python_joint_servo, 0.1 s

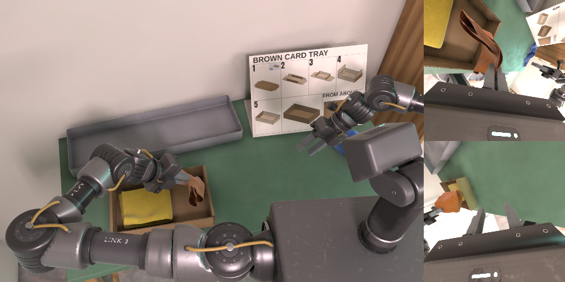R joints 80 27 -85 98 -57 11 -26, 508 -22 158, -10 63 -77, 9 -77 -64, 43. L joints 103 87 -110 127 -48 14 -23, 404 360 191, 26 -59 -77, 32 -70 64, 3. Torso joints 804. Base. Camera -242 295 1203, 61 -2 -79, -6 -100 -2
right.servo_j([1.391, 0.476, -1.478, 1.706, -0.998, 0.188, -0.460])
right.gripper.move(0.043)
left.servo_j([1.793, 1.521, -1.919, 2.211, -0.829, 0.238, -0.404])
left.gripper.move(0.003)
torso.move(0.804)
base.move(0.000, 0.000, 0.000)

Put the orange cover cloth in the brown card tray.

right.servo_j([1.391, 0.477, -1.478, 1.705, -0.997, 0.188, -0.461])
left.servo_j([1.767, 1.544, -1.936, 2.191, -0.787, 0.255, -0.461])
left.gripper.move(0.000)
